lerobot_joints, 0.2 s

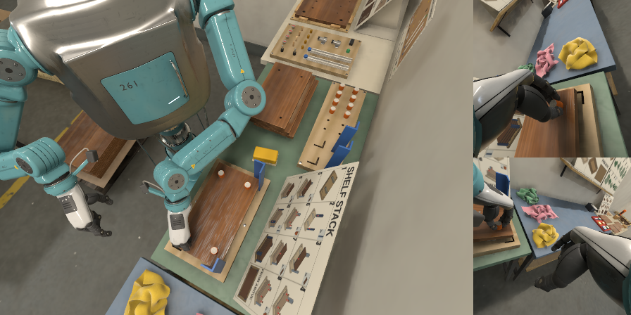R joints 11 50 -18 144 27 -95 68, 376 -252 180, 2 18 -98, 95 -31 -3, 47, tips 15 4 124, 15 89 126, 6 44 74. L joints 60 0 -79 77 23 -69 57, 496 -98 87, 0 0 -100, -93 37 0, 12, tips 15 -31 124, 24 -58 125, 6 -59 126. Torso joints 362. Base. Camera 687 21 808, -42 16 -89, 47 88 -6
{"right_j1.pos": 11.2, "right_j2.pos": 49.9, "right_j3.pos": -18.2, "right_j4.pos": 143.9, "right_j5.pos": 26.6, "right_j6.pos": -94.6, "right_j7.pos": 68.1, "right_grip.pos": 49, "right_thumb_x.pos": 14.9, "right_thumb_y.pos": 4.3, "right_thumb_z.pos": 124.1, "right_index_x.pos": 15.2, "right_index_y.pos": 88.9, "right_index_z.pos": 125.8, "right_middle_x.pos": 5.9, "right_middle_y.pos": 43.6, "right_middle_z.pos": 74.4, "left_j1.pos": 59.7, "left_j2.pos": 0.4, "left_j3.pos": -78.8, "left_j4.pos": 77.5, "left_j5.pos": 23.0, "left_j6.pos": -69.3, "left_j7.pos": 56.6, "left_grip.pos": 13, "left_thumb_x.pos": 15.4, "left_thumb_y.pos": -31.4, "left_thumb_z.pos": 124.5, "left_index_x.pos": 23.7, "left_index_y.pos": -58.5, "left_index_z.pos": 125.1, "left_middle_x.pos": 6.0, "left_middle_y.pos": -58.5, "left_middle_z.pos": 126.2, "t1.pos": 362.0, "forward.pos": 0.0, "left.pos": 0.0, "turn_left.pos": 0.0}

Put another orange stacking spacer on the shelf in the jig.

{"right_j1.pos": 11.2, "right_j2.pos": 49.9, "right_j3.pos": -18.3, "right_j4.pos": 143.9, "right_j5.pos": 26.6, "right_j6.pos": -94.7, "right_j7.pos": 68.1, "right_grip.pos": 49, "right_thumb_x.pos": 15.0, "right_thumb_y.pos": 4.4, "right_thumb_z.pos": 124.5, "right_index_x.pos": 15.1, "right_index_y.pos": 88.2, "right_index_z.pos": 125.5, "right_middle_x.pos": 5.9, "right_middle_y.pos": 43.6, "right_middle_z.pos": 73.7, "left_j1.pos": 59.5, "left_j2.pos": 0.3, "left_j3.pos": -79.0, "left_j4.pos": 77.1, "left_j5.pos": 22.7, "left_j6.pos": -68.9, "left_j7.pos": 56.7, "left_grip.pos": 0, "left_thumb_x.pos": 15.5, "left_thumb_y.pos": -40.2, "left_thumb_z.pos": 122.3, "left_index_x.pos": 22.9, "left_index_y.pos": -54.7, "left_index_z.pos": 124.0, "left_middle_x.pos": 5.9, "left_middle_y.pos": -53.4, "left_middle_z.pos": 124.0, "t1.pos": 362.0, "forward.pos": 0.2, "left.pos": -0.1, "turn_left.pos": 0.0}
